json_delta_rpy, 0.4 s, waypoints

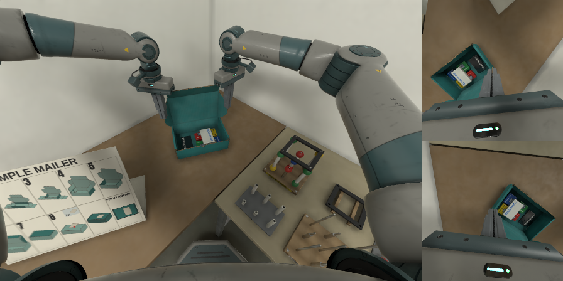R 708 -98 191, 0 -2 -100, -64 77 -1, 2. L 643 183 194, -1 1 -100, 22 97 1, 2. Base. Head -2 50. Camera 134 -2 626, 64 -2 -77, -4 -100 0

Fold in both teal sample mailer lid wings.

{"right": {"position": {"x": -13.6, "y": 17.1, "z": -0.9}, "rotation": {"roll": 1.1, "pitch": -1.5, "yaw": -20.1}}, "left": {"position": {"x": -4.0, "y": -20.3, "z": -2.9}, "rotation": {"roll": -0.8, "pitch": -1.6, "yaw": 19.6}, "grip": 0.00}, "base": {"forward": -0.1, "left": 0.1, "turn_left": 0.0}}
